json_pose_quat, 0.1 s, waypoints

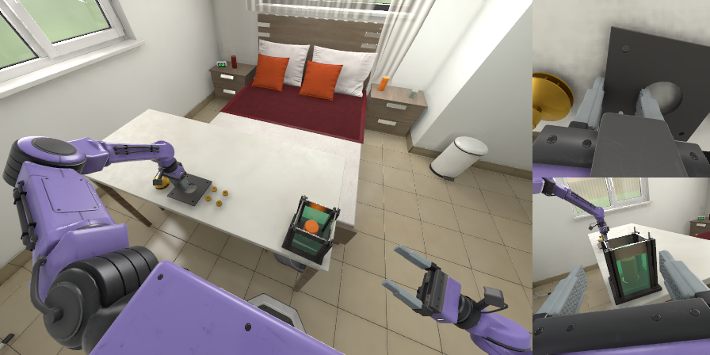R 356 -227 189, 28 96 4, 96 -28 0, 94. L 426 593 15, 0 0 -100, 3 -100 0, 43. Base. Camera 120 31 689, 58 25 -78, 40 -92 0
{"right": {"position": [0.356, -0.227, 0.189], "rotation": [0.433, -0.554, -0.418, -0.575], "gripper": 0.094}, "left": {"position": [0.426, 0.593, 0.015], "rotation": [0.002, 1.000, 0.017, 0.000], "gripper": 0.043}, "base": [0.000, 0.000, 0.000]}

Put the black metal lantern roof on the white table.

{"right": {"rotation": [0.430, -0.555, -0.419, -0.575]}, "left": {"position": [0.427, 0.592, 0.013], "rotation": [0.007, 1.000, 0.017, 0.001], "gripper": 0.034}}
